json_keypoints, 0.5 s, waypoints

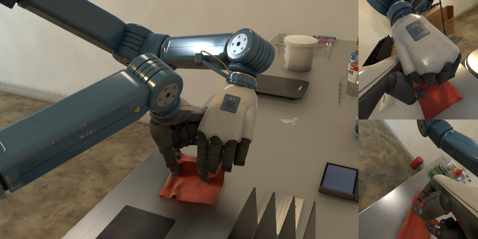R 664 208 26, 13 3 -99, -25 97 -1, 0, tips 21 56 175, 23 77 176, 10 64 89, -14 62 79, -31 60 72. L 743 215 30, -12 0 -99, -9 100 1, 9, tips 21 -44 176, 23 -88 178, 8 -62 105, -14 -57 94, -30 -55 85. Camera 1021 -496 530, -40 80 -44, 90 44 -1
{"right": {"points": [648.4, 204.9, 144.7, 666.8, 198.4, 25.8, 661.9, 217.8, 25.7], "thumb": [21.4, 55.6, 175.1], "index": [23.5, 77.1, 176.5], "middle": [9.6, 63.6, 88.7], "ring": [-14.5, 61.6, 79.2], "little": [-31.5, 60.0, 71.9]}, "left": {"points": [757.9, 215.1, 148.8, 741.9, 229.8, 29.9, 744.6, 200.5, 29.5], "thumb": [21.2, -44.4, 176.3], "index": [22.9, -88.5, 177.9], "middle": [7.7, -61.8, 105.5], "ring": [-13.9, -57.0, 93.6], "little": [-30.0, -55.0, 85.1]}}

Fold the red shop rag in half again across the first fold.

{"right": {"points": [648.4, 205.0, 144.7, 666.8, 198.5, 25.8, 661.9, 217.8, 25.7], "thumb": [23.3, 68.9, 170.5], "index": [25.2, 65.4, 171.9], "middle": [9.5, 63.6, 89.0], "ring": [-14.7, 61.9, 78.3], "little": [-30.8, 59.8, 71.4]}, "left": {"points": [755.2, 221.9, 137.6, 739.1, 238.7, 18.6, 742.1, 205.1, 18.3], "thumb": [21.2, -41.9, 176.3], "index": [22.9, -91.5, 177.9], "middle": [7.1, -61.8, 105.5], "ring": [-13.9, -57.6, 92.9], "little": [-29.7, -55.0, 85.1]}}
